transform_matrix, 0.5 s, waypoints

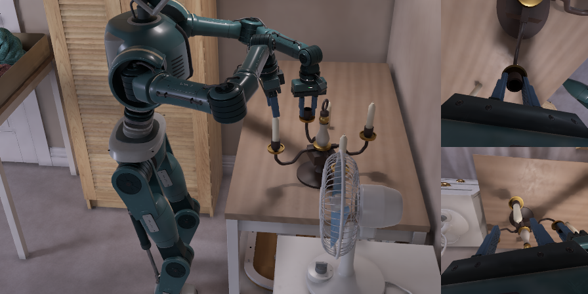R 422 -107 1110, 17 3 -99, -21 98 0, 64. L 543 96 980, 0 -1 -100, -98 -21 0, 29. Base. Camera 398 -1610 1940, -8 84 -54, 100 7 -3
right matrix: -0.963 -0.211 0.165 0.422 -0.208 0.978 0.034 -0.107 -0.169 -0.001 -0.986 1.110; gripper: 0.064
left matrix: 0.206 -0.978 -0.002 0.543 -0.978 -0.206 -0.012 0.096 0.012 0.004 -1.000 0.980; gripper: 0.029
base: 0.000 0.000 0.000

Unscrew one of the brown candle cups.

right matrix: -0.964 -0.207 0.168 0.421 -0.204 0.978 0.034 -0.107 -0.171 -0.001 -0.985 1.110
left matrix: 0.208 -0.978 -0.002 0.542 -0.978 -0.208 -0.002 0.097 0.002 0.002 -1.000 0.976; gripper: 0.023
